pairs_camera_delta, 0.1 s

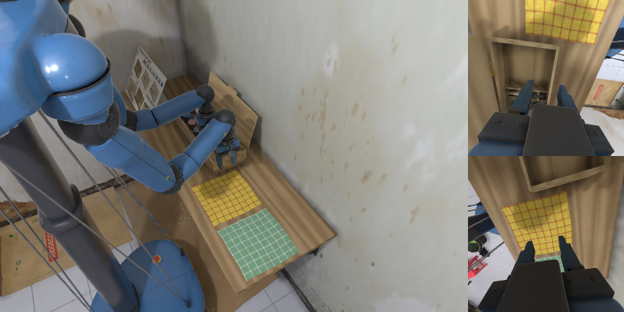R -30 29 1294, 1 71 70, 89 -32 31, 50. L -111 -84 1407, 1 71 71, -90 32 -31, 50. Base. Camera 1900, -1 -71 -71

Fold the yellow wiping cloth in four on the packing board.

R: position x=+0 y=+0 z=+0 | L: position x=+0 y=+0 z=+1 | base forward=-7 left=-46 turn_left=+0.8
